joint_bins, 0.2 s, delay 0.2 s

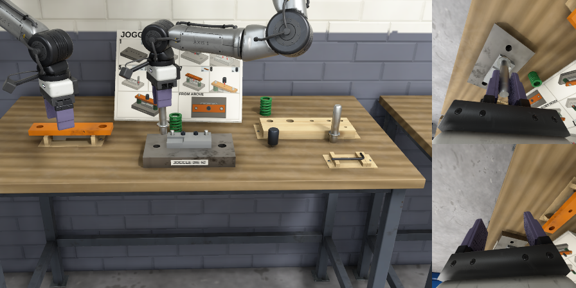R joints -49 46 -23 126 9 -64 120, 54 -303 175, -1 -1 -100, -96 -26 1, 70. L joints 26 3 -124 107 19 -90 -137, 0 -39 171, 0 0 -100, -99 -10 0, 20. Torso joints 712. Base. Camera 1181 -300 636, -85 30 -44, 32 95 2

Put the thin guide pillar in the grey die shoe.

127 128 128 128 128 128 128 190 126 127 127 122 127 133 127 0 128 128 128 128
